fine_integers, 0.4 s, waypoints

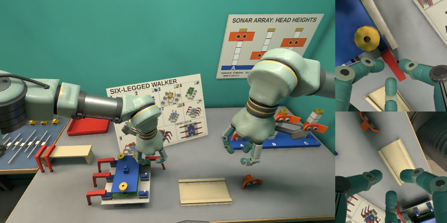R 348 -289 225, 0 0 -100, -34 94 0, 31, tips 0 -23 147, 20 11 147, -20 12 147. L 479 -53 98, 10 -7 -99, 98 -16 11, 24, tips 0 21 147, 17 -10 146, -17 -10 146. Base. Head -13 38. Camera 110 -22 602, 76 -18 -62, -23 -97 0
34791,-28866,22455,5423,-30931,-75,3064,0,-2307,14662,2023,1147,14650,-2040,1194,14675,47943,-5326,9830,23070,19549,545,2433,0,2098,14682,1707,-987,14618,-1699,-1015,14580,0,0,0,-2312,6633

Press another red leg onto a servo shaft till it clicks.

34781,-28864,22456,5423,-30933,-70,3054,0,-2267,14625,2037,1145,14646,-2020,1195,14667,47982,-5305,11000,23080,19557,550,2558,0,2087,14609,1797,-1004,14622,-1779,-1052,14589,-1,4,2,-2328,6633
